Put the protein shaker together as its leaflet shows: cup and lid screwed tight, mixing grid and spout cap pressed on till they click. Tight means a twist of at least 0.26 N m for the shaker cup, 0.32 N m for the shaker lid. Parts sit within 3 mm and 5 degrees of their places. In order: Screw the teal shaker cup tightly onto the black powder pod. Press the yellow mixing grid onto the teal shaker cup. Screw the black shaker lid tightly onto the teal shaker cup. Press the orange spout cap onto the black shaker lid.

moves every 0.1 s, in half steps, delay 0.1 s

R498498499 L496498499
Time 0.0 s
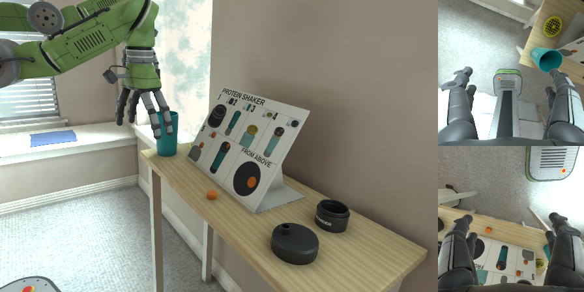C520 R454550417500600500421500562126t518426647i518574647m482574647r482426647e383515401 L424525529500600500579500438126t518574647i518426647m482426647r482574647e359488495

L496498499501500498500
L494498500505500497500
R496498501 L489496497510500491500
Re502502501 L481492492517500487500e471532475
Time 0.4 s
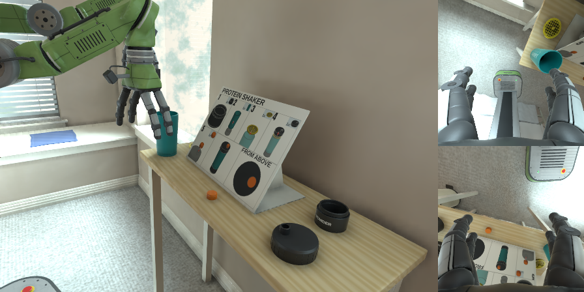C520 R454550417500600500421500562126t518426647i518574647m482574647r482426647e384515402 L423524529503600504579500438126t518574647i518426647m482426647r482574647e358491493

L470486487524500481500
L456476481529500478500
L440468474531500477500
L429458473531500477500
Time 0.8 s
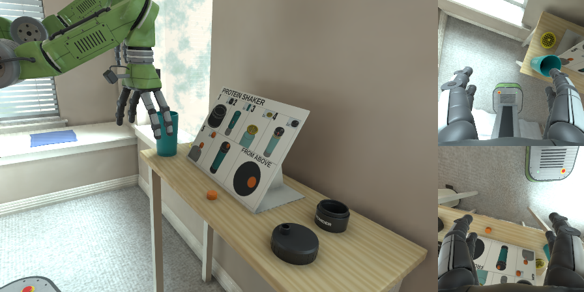C520 R454550417500600500421500562126t518426647i518574647m482574647r482426647e384515402 L415520526519595523579500438126t518574647i518426647m482426647r482574647e346503484

L429458473526500481500
L438464477519500487500
L454474483514500492500
L470482489509498496500
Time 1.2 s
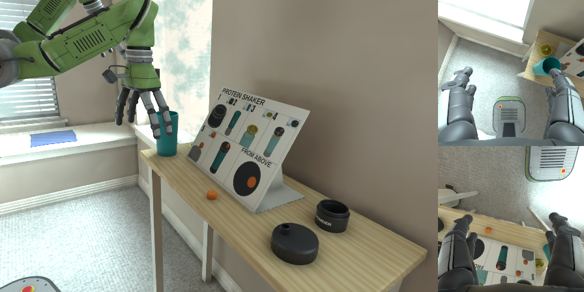C520 R454550417500600500421500562126t518426647i518574647m482574647r482426647e384515402 L403512522531587538578500438126t518574647i518426647m482426647r482574647e333511476

L484490494
hold
hold
hold
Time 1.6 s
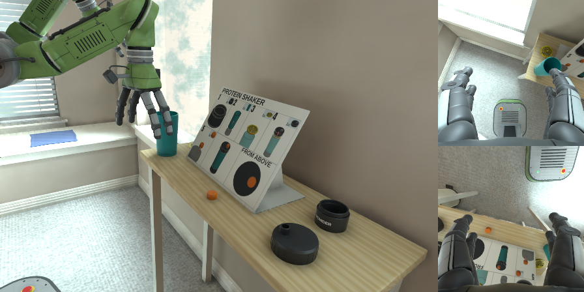C520 R454550417500600500421500562126t518426647i518574647m482574647r482426647e384515402 L401511521531587539579500439126t518574647i518426647m482426647r482574647e332511475

hold
Le479480491
L496500499
L493500498
hold
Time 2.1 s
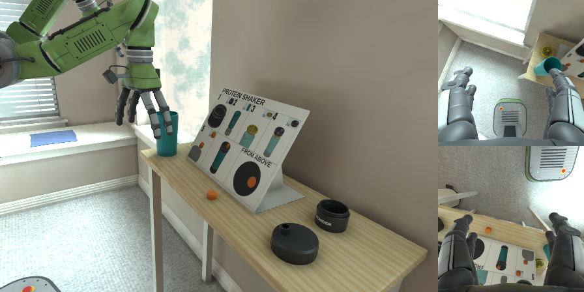C520 R454550417500600500421500562126t518426647i518574647m482574647r482426647e384515402 L401511521530587539579500439126t518574647i518426647m482426647r482574647e332511475

L496498499
hold
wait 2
B501496499
B503491497
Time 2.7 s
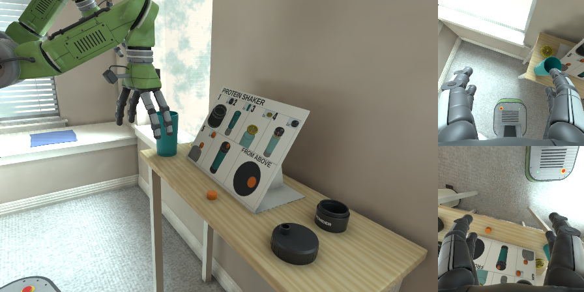C520 R454550417500600500421500562126t518426647i518574647m482574647r482426647e384515401 L401511521531587539579500439126t518574647i518426647m482426647r482574647e332511475

B505484495
B507477493
B509470491
B510465489
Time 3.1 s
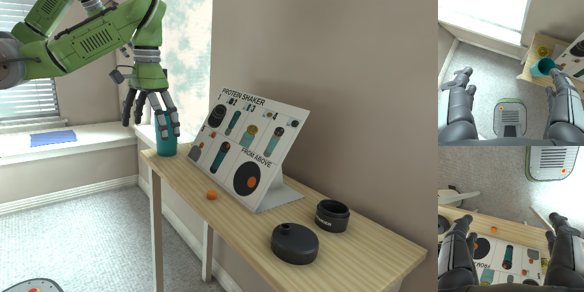C520 R462550411500600500423500563126t518426647i518574647m482574647r482426647e393515397 L411511516532587539578500437126t518574647i518426647m482426647r482574647e342511472

B512460488
B513455486
B515451484
B516447483
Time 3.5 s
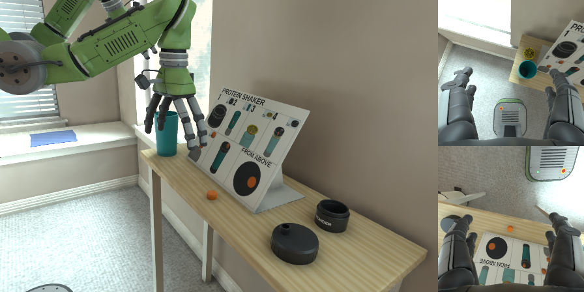C520 R480550398500600500425500566126t518426647i518574647m482574647r482426647e410515387 L434511505533587537575500434126t518574647i518426647m482426647r482574647e362511463

B517443483
B517439482
B518438481
B519436480
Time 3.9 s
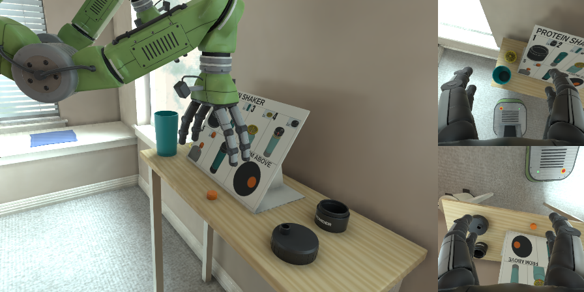C520 R504550380500600500429500570126t518426647i518574647m482574647r482426647e432515372 L463511489535587536572500430126t518574647i518426647m482426647r482574647e389511451

B519435480
B518435480
B518435480
B518437480
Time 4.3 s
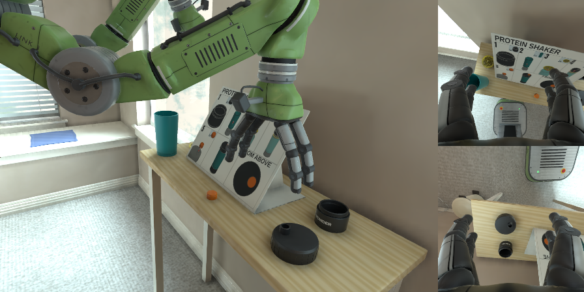C520 R528550358500600500433500574126t518426647i518574647m482574647r482426647e456515355 L493511469537587534567500426126t518574647i518426647m482426647r482574647e417511436

B518438481
B518441481
B517444482
B515448484
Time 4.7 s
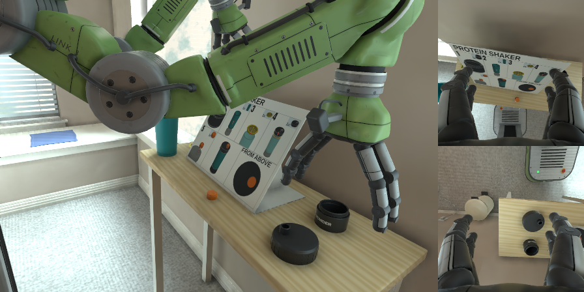C520 R549550337500600500437500578126t518426647i518574647m482574647r482426647e477515337 L521511449538587532563500422126t518574647i518426647m482426647r482574647e443511421

B514452485
B513456486
B511461488
B510467490
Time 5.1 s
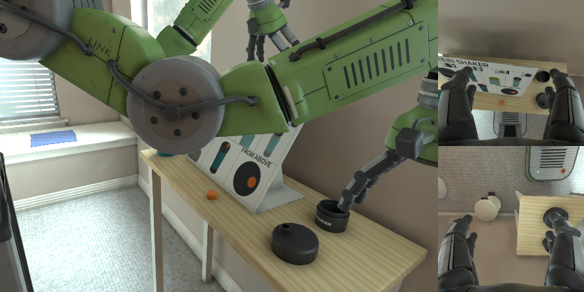C520 R564550320500600500441500580126t518426647i518574647m482574647r482426647e491515324 L540511434540587530560500420126t518574647i518426647m482426647r482574647e461511409

B508473492
B506480494
B504486496
B503493497
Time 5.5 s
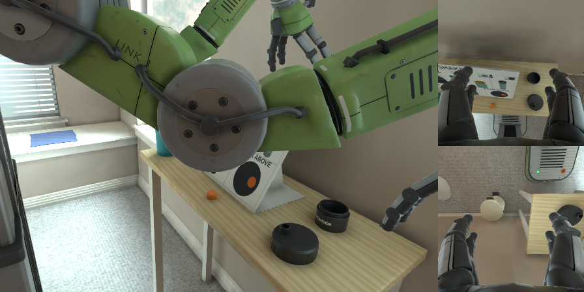C520 R571550312500600500442499582126t518426647i518574647m482574647r482426647e498515317 L549511426540587529558500419126t518574647i518426647m482426647r482574647e469511402

hold
hold
hold
hold
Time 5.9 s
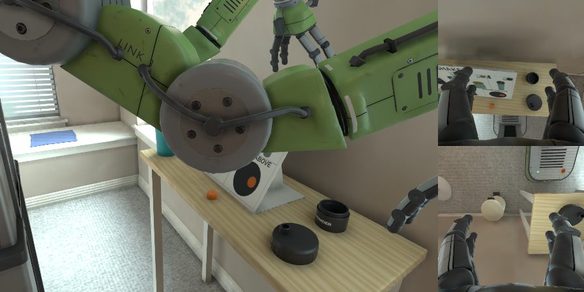C520 R571550312500600500442500582126t518426647i518574647m482574647r482426647e499515317 L549511426541587529558500419126t518574647i518426647m482426647r482574647e470511402

hold
R499498498 L499498498
R498488501e500490500 L498488501e500490500
R496472501e500474500 L496472501e500474500
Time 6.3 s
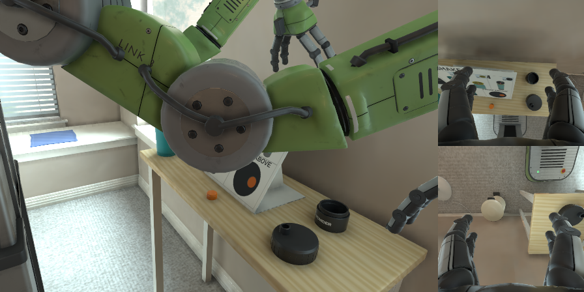C520 R571549311500600500442500582126t518426647i518574647m482574647r482426647e499514317 L550510426540587529558500419126t518574647i518426647m482426647r482574647e470510402

R496456501e500460500 L494456502e500460500
R496450501e502452499 L494450502e502454499
R496454501e502456499 L496454501e500456500
R496468501e500468500 L498468499e500466500
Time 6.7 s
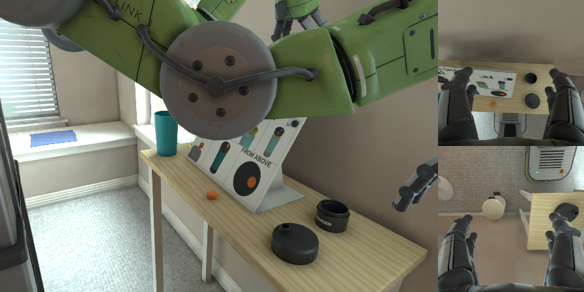C520 R571540311500600500442500582126t518426647i518574647m482574647r482426647e499505317 L550500426541587529558500419126t518574647i518426647m482426647r482574647e471501402

R498484501 L498484499
L498496501
hold
hold
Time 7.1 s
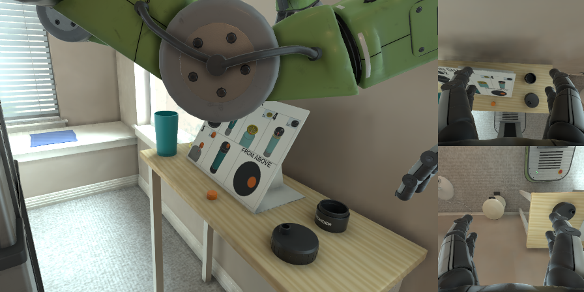C520 R571538311500600500442500582126t518426647i518574647m482574647r482426647e499503317 L550499426540587529558500419126t518574647i518426647m482426647r482574647e471499402

hold
R502498499t500503500i500498500m500498500r500502500 L489502505t500497500i500503500m500503500r500497500
R510498499t500508500i500492500m500492500r500508500 L479508514t500492500i500509500m500509500r500491500
R525500500t500512500i500488500m500488500r500512500 L464520530498498501500t500488500i500512500m500512500r500488500e465510509
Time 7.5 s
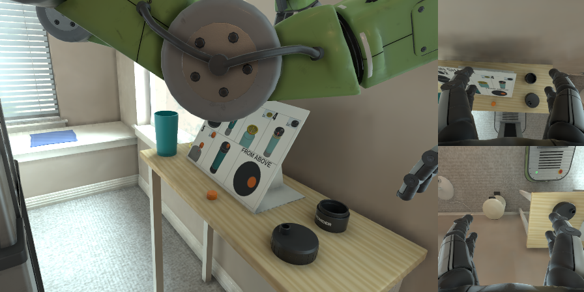C520 R572538311500600500442500582125t518430647i518571647m482571647r482429647e501503316 L548500427540587529558500419124t518570647i518430647m482430647r482570647e469500403

R534502504501502496500t500510500i500489500m500489500r500511500e529500499 L452528546498496499500t500489500i500511500m500511500r500489500e447514512
R535510516501504489500t500508500i500489500m500489500r500511500 L437540560498494499500t500492500i500504500m500504500r500496500
R529522532504508483500t500506500i500491500m500491500r500509500 L423548570496494499500t500497500
R514534554504512476500t500505500i500496500m500496500r500504500 L414554576496492499500t500498502i500513502m500513502r500486502
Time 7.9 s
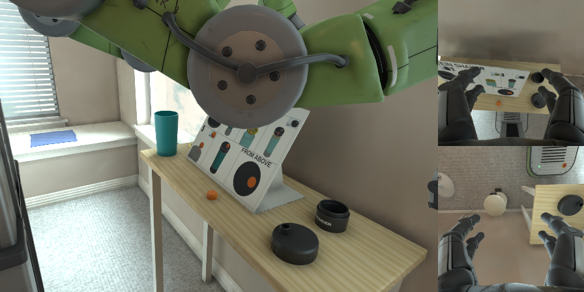C520 R580541314506600501445502583098t518442647i518556647m482556647r482444647e505507317 L536508439540587528561498421104t518559647i518439647m482439647r482561647e457506405

R497544575507514471500t500505500i500497500m500497500r500503500 L413556578496490499500t500505500i500502500m500502500r500498500
R480552592510514466500t500503501i500487500m500487500r500513500e421564506 L412556581492484500500t500500499i500501499m500501499r500499499e466520503
R469556605512516466500t500497500i500499500m500499500r500501500 L411554579487476499500t500487500i500515500m500515500r500485500
R463558611514516465500t500501499i500501499m500501499r500499499 L410552577481462497500t500498499i500498499m500498499r500502499
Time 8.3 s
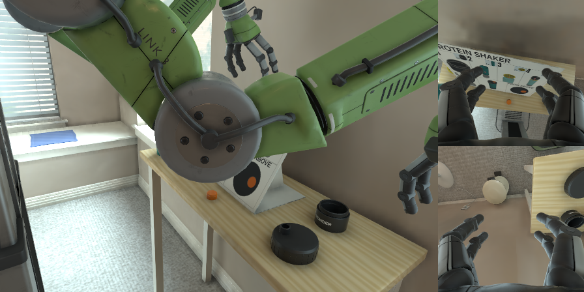C520 R579552333527596504455509589086t518446648i518548647m482548647r482452647e491521318 L518520456538589527569492428095t518557647i518446647m482446647r482554647e445513407

R461556611514516465500 L410550575472446495500
R463558611516514465500 L410550575464428495500t500506499r500510499
R463558611518514464500i500501500m500501500r500499500 L410550575462416497500
R460558610518512466500 L410548575463408499500
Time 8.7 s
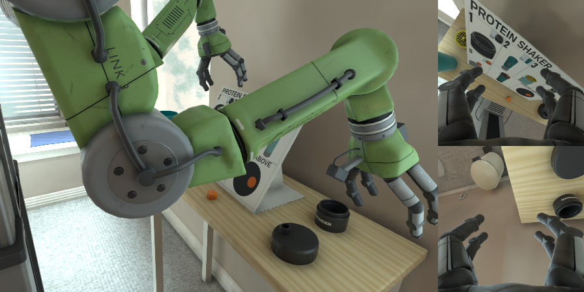C520 R572563356551586508469510594090t518447646i518553646m482553646r482447646e477527310 L499531472530593521593476473100t518558647i518442647m482442647r482558647e441516410

R456556609519510468500 L410548575463406499500
R452554608517510471500 L409548573465404501500
R449552606516508473500 L408546574469404506500
R450550600514506476500 L405546570473402507500
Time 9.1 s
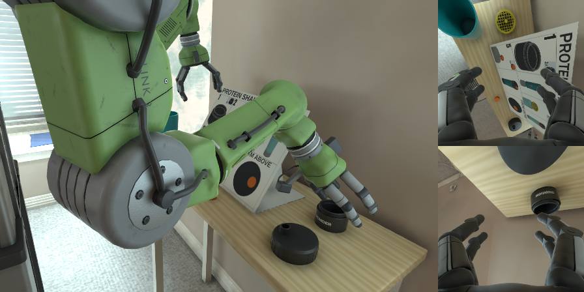C520 R563574379568572511478505597090t518447646i518553646m482553646r482447646e481529306 L480541488518598512587479545100t518558647i518442647m482442647r482558647e440516419

R453546591513504480500 L404546566475402508500e493488545
R465538571511502485500 L405546558480406511500e490484540
R476530552508502490500e509502520 L410544550483412513500e490494542
R491522529505502495500 L426540540488426511500
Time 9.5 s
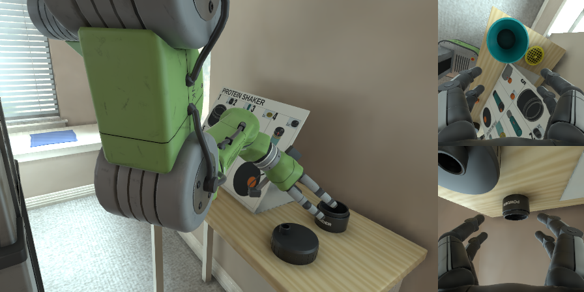C520 R556583395577562514482501598090t518447646i518553646m482553646r482447646e487531313 L460552501506600503539495592100t518558647i518442647m482442647r482558647e438514428

R500514515 L444530529492444510500
R503506503 L467522517498466509500
L483512506500484506500
L494504500501494502500
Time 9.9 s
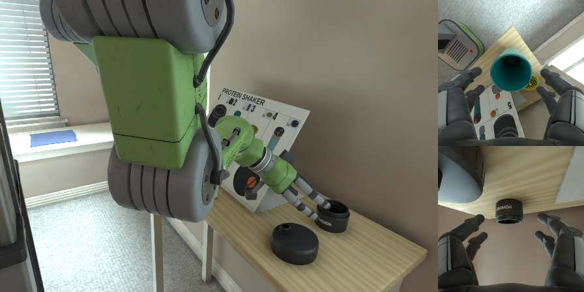C520 R556585398578562514482500598090t518447646i518553646m482553646r482447646e488531316 L452557506500600499511501599100t518558647i518442647m482442647r482558647e438515433

hold
hold
hold
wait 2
L503498495
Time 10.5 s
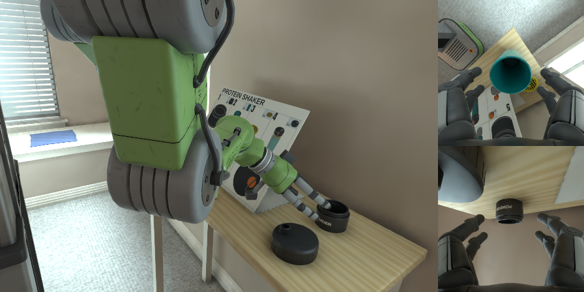C520 R556585397578562514482500598090t518447646i518553646m482553646r482447646e488531316 L451557506500600500510500599100t518558647i518442647m482442647r482558647e437515433

R499498496 L503496495
hold
hold
hold
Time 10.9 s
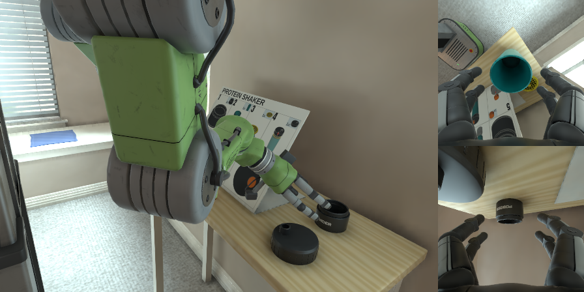C520 R556584397578562514482500598090t518447646i518553646m482553646r482447646e487531315 L452557505500600500510500599100t518558647i518442647m482442647r482558647e438515433

R508504498 L501506498
R518512499 L501516498
R533522500 L501532496
R544530503 L503542497
R549534504 L503544497
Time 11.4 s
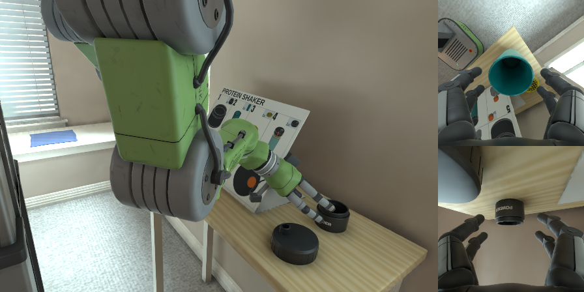C520 R562588398578562514482500598090t518447646i518553646m482553646r482447646e489531319 L452562505500600499510501599100t518558647i518442647m482442647r482558647e438518432

R547532504 L501536498502500501500
R540530504 L499524496
R532524504502498499500 L499512496
R521516501
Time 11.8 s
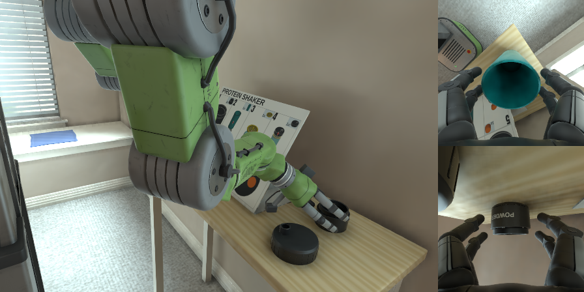C520 R571595399578562514482500598090t518447646i518553646m482553646r482447646e491532325 L452569505500600500510500599100t518558647i518442647m482442646r482558647e437520431

R510508499
R504504499500500500500
hold
hold
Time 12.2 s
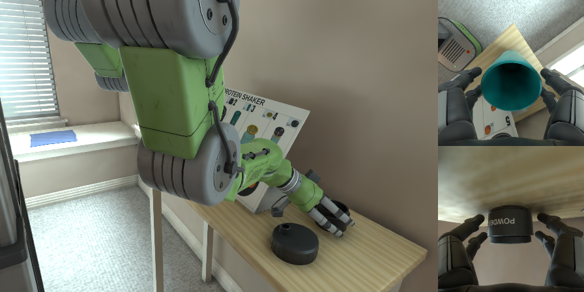C520 R573597400578561515482500598090t518447646i518553646m482553646r482447646e492531326 L452569505500600500510500599100t518558647i518442647m482442647r482558647e437520431

hold
Rt500506500i500494500m500494500r500506500 Lt500491500i500506500m500506500r500495500
R498496499t500512500i500488500m500488500r500512500 L497496497t500486500i500511500m500511500r500489500
Ri500488500m500488500r500512500 Lt500487500i500512500m500512500r500488500
Rt500507500i500488500m500488500r500512500 Li500511500m500511500r500489500
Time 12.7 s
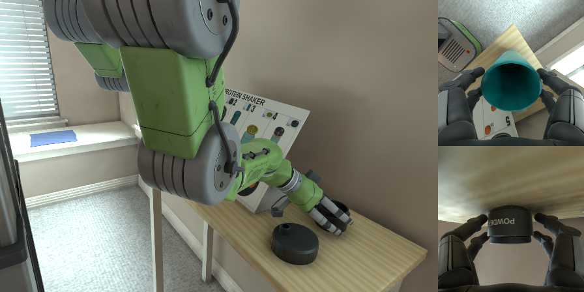C520 R573596400578561515482500598072t518456646i518544646m482544646r482456646e492531326 L452569505500600500510500599079t518546647i518451646m482451646r482549647e437520430

R499500496t500492500i500500501m500499500r500505500 Lt500501500i500505500m500505500r500495500
Rt500499501i500492500m500492500r500508500 Lt500508500i500502500m500502500r500499500
Rt500507500i500482498m500482498r500518498 Lt500500501i500510500m500510500r500489500
Rt500516499i500473495m500474496r500526496 Lt500492500i500521498m500521498r500479498
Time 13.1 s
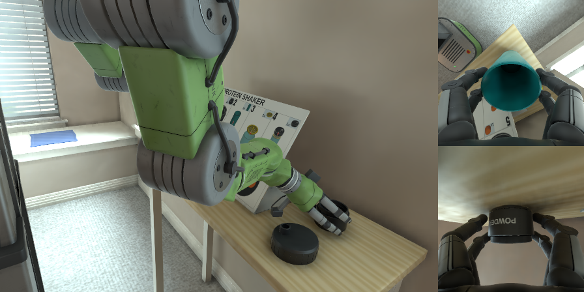C520 R573596400578561515482500598071t518455647i518542647m482541647r482457647e492531326 L452569505500600500510500599081t518551647i518454646m482454646r482547647e437520430

Rr500527495 Lt500485500i500526497m500526497r500473497
Lr500472496
R499496498i500477496 L499494498t500488499
R501494498500502500500 L502486499500498500500
R503488497500508500500 L507472504
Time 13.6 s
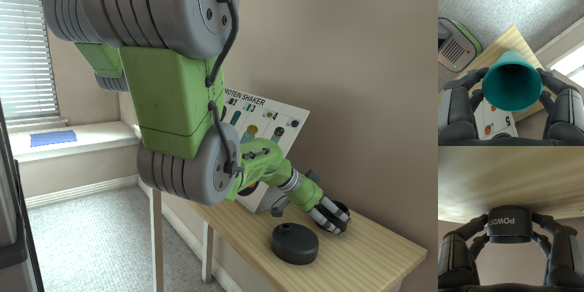C520 R573596400578561514482500598069t518456647i518541647m482540647r482457647e492531326 L452569505500600500510500599074t519547647i518457647m482457647r482547647e437520431

R505486495500514500500 L517456508500496500500
R508488492500520500500 L527436518500494500500
R510494489500522500500 L533428522500492500500
R508496492500516500500 L523450517500494500500
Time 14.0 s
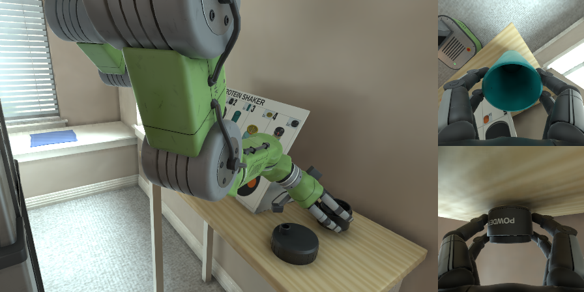C520 R575594398579562506493500600069t518456647i518541647m482540647r482457647e494531329 L456559509500600500507500600074t519547647i518457647m482457647r482547647e440514437

L509480504
hold
hold
hold
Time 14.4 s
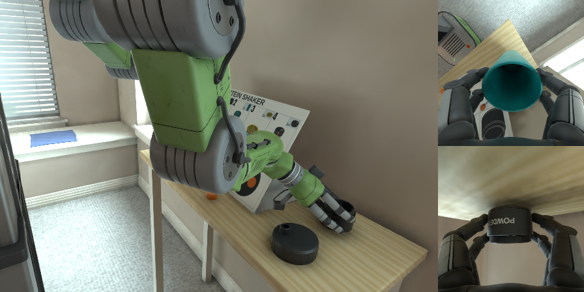C520 R575594398579562502498500600069t518456647i518541647m482540647r482457647e494531330 L459555510499600500505500600074t519547647i518457647m482457647r482547647e441513438

hold
R504504493500510500500 L525458516500494500500
R510510489500518500500e506496515 L550418534500488500500e527438549
R510512491500516500500e513494526 L563398545502486499500e535410557
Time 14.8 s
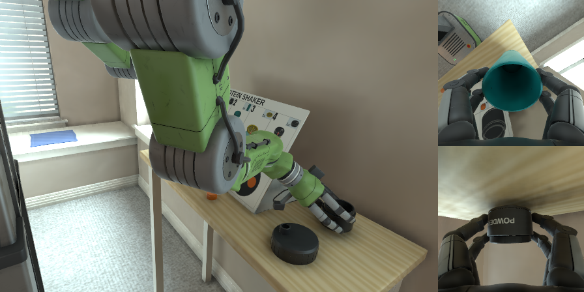C520 R576595397579562498502500600069t518456647i518541647m482540647r482457647e495530333 L462549513500600500502500600074t519547647i518457647m482457647r482547647e444507443

R507512494500508500500e510494514 L562402542500484500500e534400553
R501506496e503496505 L562398542500484500500e536396553
Re501500502 L560398540502486499500e538398552
Re500500500 L559398543502486499500e538398552
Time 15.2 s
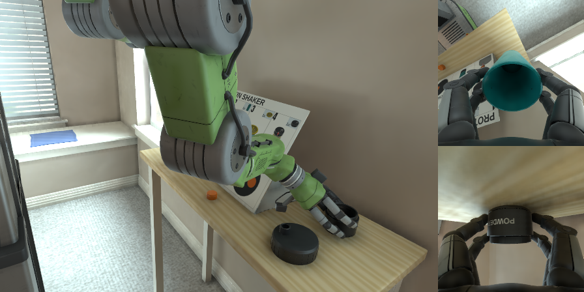C520 R577597396579561494507500600069t518456647i518541646m482540647r482457647e496530335 L475529522499600499491500600074t519547647i518457647m482457647r482547647e452486454

L561398542501486498500e541402555
L561402538501486498500e542408551
Re501496504 L563408529502486499500e542414541
L564424506502488499500
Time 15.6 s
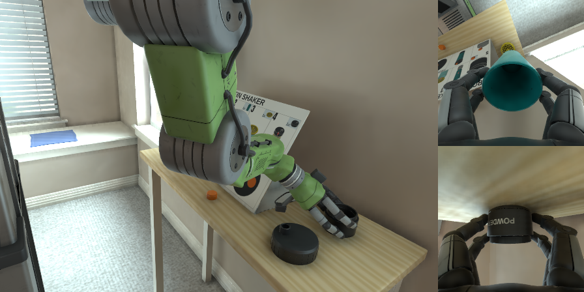C520 R577597396579561494508500600069t518456647i518541646m482540647r482457647e496529335 L488508531500600499480500598074t519547647i518457647m482457647r482547647e460465464

L565438481502490499500
L566456450
L566472427502496499500
L567488406
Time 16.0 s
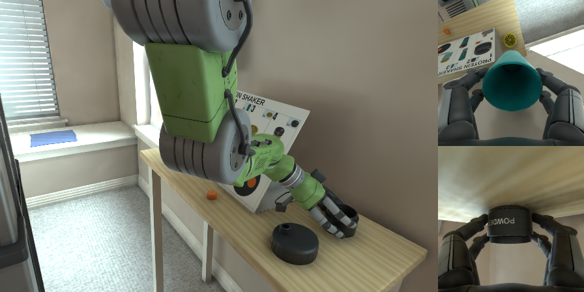C520 R577597396579561494508500600069t518456647i518541646m482540647r482457647e496529335 L502497526500600500474500597074t519547647i518457647m482457647r482547647e467459460

L568494396
L569498391
L569498393
L569498393
